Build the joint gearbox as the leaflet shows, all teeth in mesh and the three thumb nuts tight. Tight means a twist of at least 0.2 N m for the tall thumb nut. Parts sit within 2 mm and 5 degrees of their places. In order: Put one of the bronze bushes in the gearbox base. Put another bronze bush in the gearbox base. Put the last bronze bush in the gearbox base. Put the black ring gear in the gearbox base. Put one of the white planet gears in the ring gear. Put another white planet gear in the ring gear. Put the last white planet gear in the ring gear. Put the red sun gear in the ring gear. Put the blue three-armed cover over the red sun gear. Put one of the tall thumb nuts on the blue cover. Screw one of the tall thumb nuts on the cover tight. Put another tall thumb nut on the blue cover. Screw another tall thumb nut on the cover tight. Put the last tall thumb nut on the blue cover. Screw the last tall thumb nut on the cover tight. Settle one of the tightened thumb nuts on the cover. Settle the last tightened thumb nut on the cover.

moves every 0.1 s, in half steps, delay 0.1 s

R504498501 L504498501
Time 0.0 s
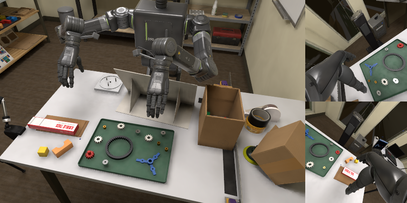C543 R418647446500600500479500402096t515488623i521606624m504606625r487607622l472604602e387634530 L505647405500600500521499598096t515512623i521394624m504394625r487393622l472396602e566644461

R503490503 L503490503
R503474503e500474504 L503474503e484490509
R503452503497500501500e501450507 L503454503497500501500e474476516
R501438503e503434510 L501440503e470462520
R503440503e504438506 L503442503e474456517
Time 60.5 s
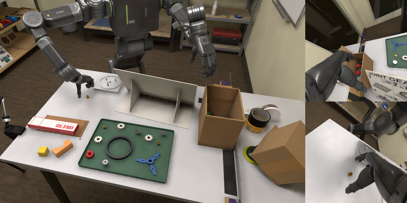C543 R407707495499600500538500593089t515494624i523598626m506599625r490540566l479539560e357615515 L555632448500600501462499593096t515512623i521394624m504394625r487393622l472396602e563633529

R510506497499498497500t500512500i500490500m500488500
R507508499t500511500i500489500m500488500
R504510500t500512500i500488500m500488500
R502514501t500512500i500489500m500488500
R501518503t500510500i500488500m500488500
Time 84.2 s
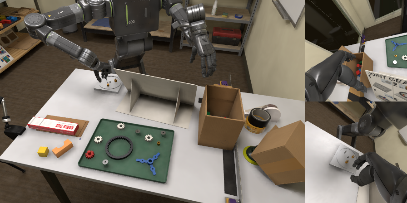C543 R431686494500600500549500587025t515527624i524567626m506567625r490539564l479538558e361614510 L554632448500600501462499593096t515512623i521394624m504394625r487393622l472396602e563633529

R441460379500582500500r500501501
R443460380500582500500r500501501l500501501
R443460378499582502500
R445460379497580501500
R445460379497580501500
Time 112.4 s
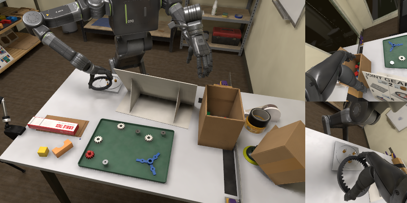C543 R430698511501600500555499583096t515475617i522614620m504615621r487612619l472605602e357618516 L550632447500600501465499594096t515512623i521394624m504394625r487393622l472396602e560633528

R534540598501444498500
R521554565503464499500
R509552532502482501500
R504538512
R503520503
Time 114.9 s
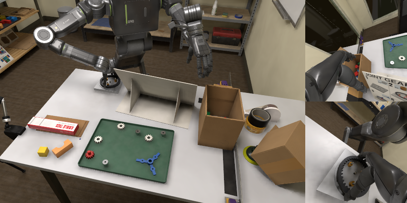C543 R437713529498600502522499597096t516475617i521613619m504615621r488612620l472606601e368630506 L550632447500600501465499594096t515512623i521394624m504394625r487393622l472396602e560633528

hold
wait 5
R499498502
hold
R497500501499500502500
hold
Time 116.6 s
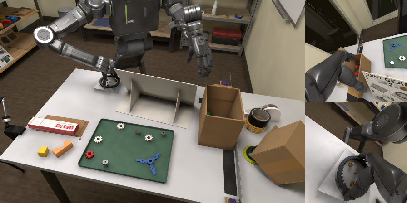C543 R436713529498600502522499598096t516475617i521613620m504614621r488611620l472606601e368630506 L550632447500600501465499594096t515512623i521394624m504394625r487393622l472396602e560633528

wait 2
Ri498488504r501490503
R502498501497500501500t498508503i499494502m501493502r501494502l500501500
Rt500499500i500501500m500501500r500499500
R501496503t500499499i500501499m500501499r500501499
R501494503t499499499i500501499m500501499r500501499l500502499
R501486503t499498498i500502498m500502498r500502499l500503498
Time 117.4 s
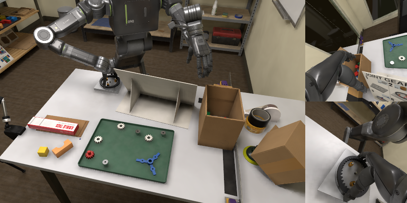C543 R436713529497600501522499598096t517473616i522615619m504616620r488613619l472606601e368630506 L550632447500600501465499594096t515512623i521394624m504394625r487393622l472396602e560633528

R502476501t498497498i500503498m500503498r500503498l500503497
R501460503t499494494i500509493m500508493r500510493l500508493
R501450503t499493492i500513490m500510491r500513490l497517484
R501452503t500495494m500510491
R501462503t500497496r500507494l498509490
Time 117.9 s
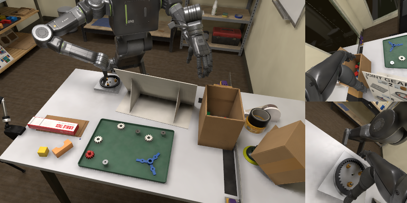C543 R436705529497600501522500598096t515465608i522627610m504626612r487625610l471619590e366626507 L550632447500600501465499594096t515512623i521394624m504394625r487393622l472396602e560633528

R501476503r500505495l499503496
R502486501
hold
hold
hold
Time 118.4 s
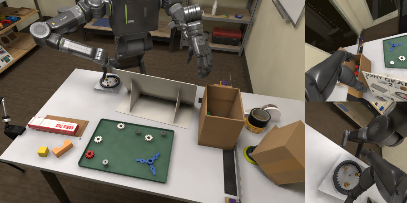C543 R436701529497600501522500598096t515463606i522630607m504630608r487631604l469625583e365625507 L550632447500600501465499594096t515512623i521394624m504394625r487393622l472396602e560633528

Rt500501501i499499501m500499501
Rt500505506i497494506m499480507r500491505l500499502
Rt502512511i495485512m500445503r500456511l502480517
Rt501518513i495479514m502424477r501420488l506438518
Rt501518511i497482510m502441461r502427464l509420488
Rt501512507m502473469r503460457l506442459
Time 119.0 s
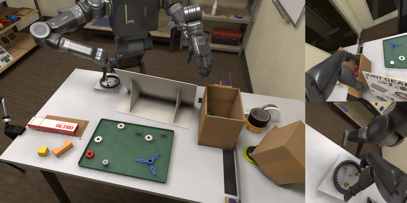C543 R436701529497600501522500598084t516481620i516609622m505551590r488551594l475560600e365625507 L550632447500600501465499594096t515512623i521394624m504394625r487393622l472396602e560633528

Rt500506503m501493487l504478464
Rt499503501m501498494r501498492l501498485
Rr500500498
Rr500500498l501500498
Rr500500498
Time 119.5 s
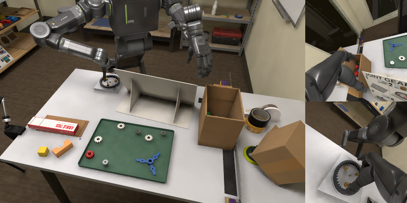C543 R436701529497600501522500598072t516488623i515606624m507544574r490540569l479539563e365625507 L550632447500600501465499594096t515512623i521394624m504394625r487393622l472396602e560633528

R501496498t499505502i499491502r500500497l500500496
R499488487500504500500t499511502i499485502
R496480466500512500500t500513501i500484501
R495480433500524500500t500511500i500489500
R493486405500534500500t500508499i500489500
R496492382498542499500t500510500i500490500
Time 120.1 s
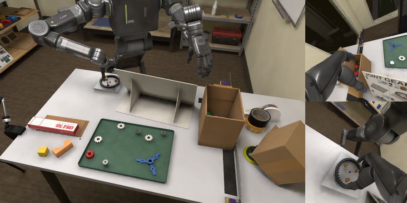C543 R435699520497600502532499595046t515504625i515586625m507544574r490540566l479539559e363622509 L550632447500600501465499594096t515512623i521394624m504394625r487393622l472396602e560633528

R502496372498546499500t500511500i500496500
R515498366498548499500t500501500i500499500e517496479
R530500367498548499500t500510499i501488498m500500499r500500498l500500499
R543498371498548499500t500500499i500498500m499500500r500500499l501500500
R553496375498548499500i500501500
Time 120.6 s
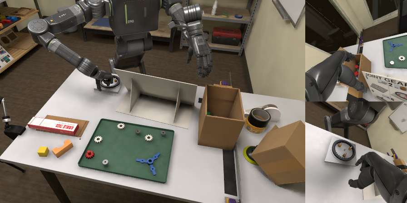C543 R438698488499600502565499576028t515516624i515573625m507544574r490540565l479539559e367622504 L550632447500600501465499594096t515512623i521394624m504394625r487393622l472396602e560633528

R560496378496548499500t500499500i500505500m500500501r500500501l500500501
R563496381496548500500i500502500e557512454
R565498382496548500500e562510454
R565498382497548501500e568510454
R566502384498548499500t500501500e573516458
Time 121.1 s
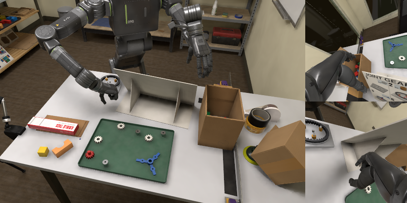C543 R452698459500600501589500545031t515515624i515578625m506544574r490540566l478539560e381626493 L550632447500600501465499594096t515512623i521394624m504394625r487393622l472396602e560633528

R563508387497546501500e578516460
R553520405496540500500e575520470
R541530430496530500500e565522479
R526532463e541520489
R512528487497508501500e524518494
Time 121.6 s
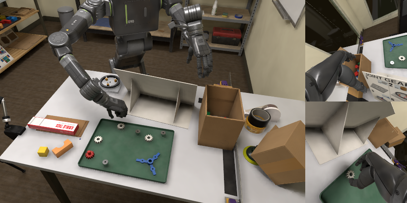C543 R464702435500600500599500514030t515516624i515578625m506544574r490540566l478539560e397630487 L550632447500600501465499594096t515512623i521394624m504394625r487393622l472396602e560633528

R504518501
R501508503
hold
hold
hold
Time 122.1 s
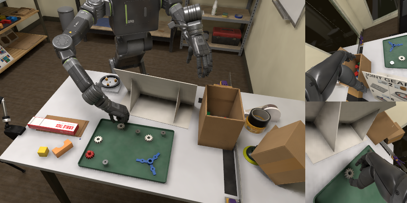C543 R465706435500600500599500513030t515516624i515578625m506544574r490540566l478539560e398631487 L550632447500600501465499594096t515512623i521394624m504394625r487393622l472396602e560633528

R501510503
R499522502501500498500
R499532504
R501532503
R503530503
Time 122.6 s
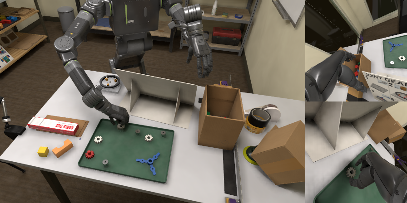C543 R465711435501600500599499513030t515516624i515578625m506544574r490540566l478539560e400635487 L550632447500600501465499594096t515512623i521394624m504394625r487393622l472396602e560633528

R501526503
R499516502
R501508503
R502502501
hold
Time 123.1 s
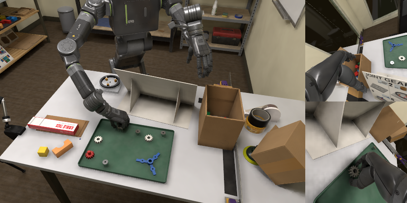C543 R465716435501600500599499513030t515516624i515578625m506544574r490540566l478539560e402637488 L550632447500600501465499594096t515512623i521394624m504394625r487393622l472396602e560633528

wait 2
Rt500505500i500495500
R501496503497500501500
Ri500495500
Rt500503500i500495500
Rt500503500
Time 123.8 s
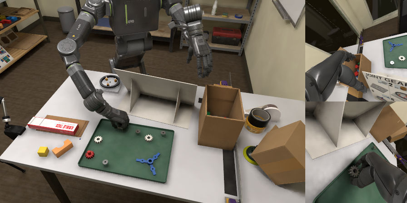C543 R465716434500600499599500513023t515520624i515573625m506544574r490540566l478539560e401637488 L550632447500600501465499594096t515512623i521394624m504394625r487393622l472396602e560633528

Rt500503500i500495500
Rt500502500i500497500
Rt500506499i501493499m500500498r500500498l501500498
Rt500511498i501490497m500500497r500500497
Ri501490497m500500497r500500497l501500497
Rt501512498i501489498m500500497r500500497
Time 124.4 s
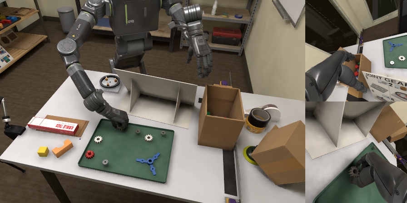C543 R465716434500600499599500513018t515522624i515568625m506544572r490540564l479539558e401637488 L550632447500600501465499594096t515512623i521394624m504394625r487393622l472396602e560633528

R501486503m500500497r500500497l501500497
R501464503m500500497r500500497
R496436509500494500500m500500497r500500497l500500498e476464495
R489410522500484500500m500500497r500501497l500500498e462450498
R472406549500470500500e446448506
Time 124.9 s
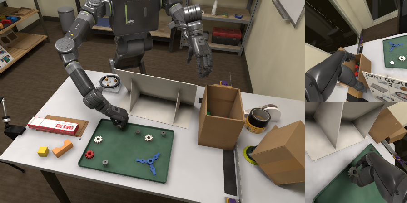C543 R464708435500600499599500515015t515525624i516566625m507544567r490540560l479539554e397631487 L550632447500600501465499594096t515512623i521394624m504394625r487393622l472396602e560633528

R454420583500454500500m500500497r500501498l500501498e430458519
R436446610502442501500e423468530
R427464624502434501500e425478537
R424470625502432501500m500501498r500501499l500501499e430480539
R424474625502432501500e436480541
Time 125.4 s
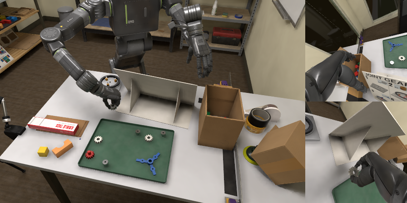C543 R452694456501600499585500553014t515525624i515566625m507544564r490541557l479540552e379623494 L550632447500600501465499594096t515512623i521394624m504394625r487393622l472396602e560633528

R425476627502430501500e440480543
R428476631502430501500r499501499l500501500e443480544
R439480635502430501500e451484543
R453486638504432501500e462488534
R477500642504432501500e482498519
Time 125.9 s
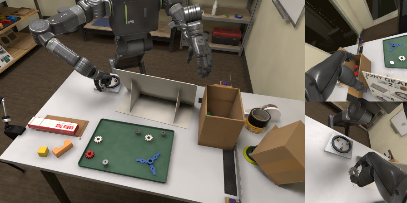C543 R436688487501600499543501590015t515526624i515566625m507545562r490542556l478542551e366619505 L550632447500600501465499594096t515512623i521394624m504394625r487393622l472396602e560633528

R505512642502432501500
R533526638502432501500
R552538633502434501500
R558546618502438501500
R555552600500448500500
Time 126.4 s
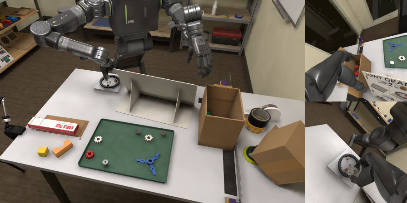C543 R440694519500600500490500599015t515526624i515566625m507545562r490542556l478542551e376627498 L550632447500600501465499594096t515512623i521394624m504394625r487393622l472396602e560633528

R539548570500462500500
R520538542500480500500
R508526518501492498500
R501516507501498498500e508504497
R501508503e505498498
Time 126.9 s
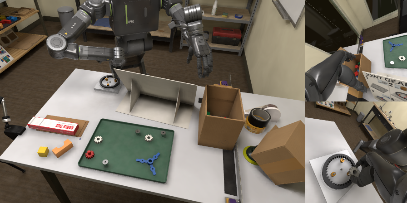C543 R447704531501600500468500595015t515526624i515566625m507545562r490542556l478542551e386635493 L550632447500600501465499594096t515512623i521394624m504394625r487393622l472396602e560633528

hold
hold
hold
hold
R501500503
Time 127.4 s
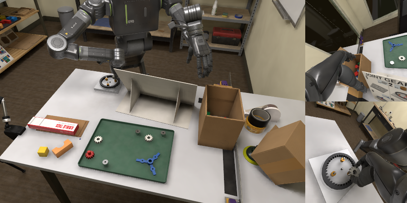C543 R447705531501600500467500594015t515526624i515566625m507545562r490542556l478542551e387635493 L550632447500600501465499594096t515512623i521394624m504394625r487393622l472396602e560633528

R501504503499498502500
R501512503
R501518503
R501516503
R501510503
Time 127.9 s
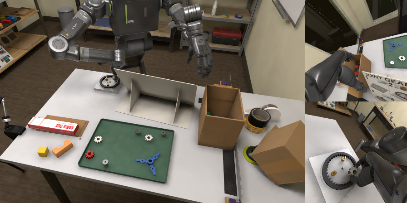C543 R447708531500600500466500594015t515526624i515566625m507545562r490542556l478542551e388636493 L550632447500600501465499594096t515512623i521394624m504394625r487393622l472396602e560633528

hold
hold
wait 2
R499502504500506500500
R499506504498510499500
R498506506
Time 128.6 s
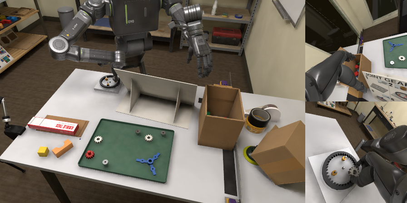C543 R447709531500600500468500595015t515526624i515566625m507545562r490542556l478542551e387637494 L550632447500600501465499594096t515512623i521394624m504394625r487393622l472396602e560633528

R499502504500504500500
hold
R497500501
R500498500
R502498501
